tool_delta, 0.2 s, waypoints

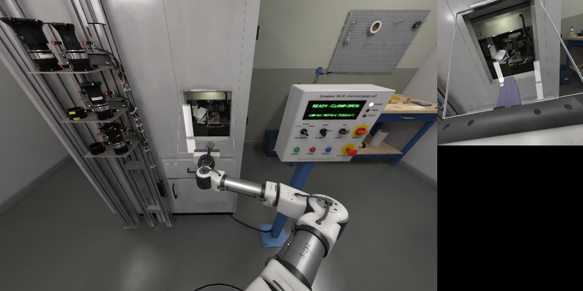R -53 404 593, -2 3 100, 100 1 2, 0. Base. Head 0 34. Camera 623, 0 57 82, 100 0 0

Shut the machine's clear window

R466501547500501500500 B500500500
